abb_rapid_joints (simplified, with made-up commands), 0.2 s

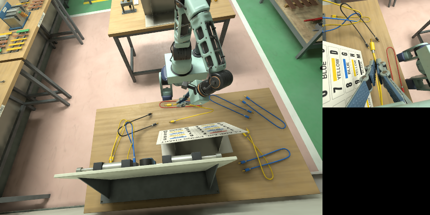R joints 4 7 18 116 -29 78 113, 358 -54 251, -17 -51 -85, -98 1 19, 5. Torso joints 370. Base. Camera 737 -106 967, -46 -6 -89, 8 99 -11
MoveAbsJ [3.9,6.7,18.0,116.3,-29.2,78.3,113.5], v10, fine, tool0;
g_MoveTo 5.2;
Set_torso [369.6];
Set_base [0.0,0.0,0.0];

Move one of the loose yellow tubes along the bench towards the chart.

MoveAbsJ [3.5,6.9,18.0,123.9,-28.8,67.1,118.6], v300, fine, tool0;
g_MoveTo 0.0;
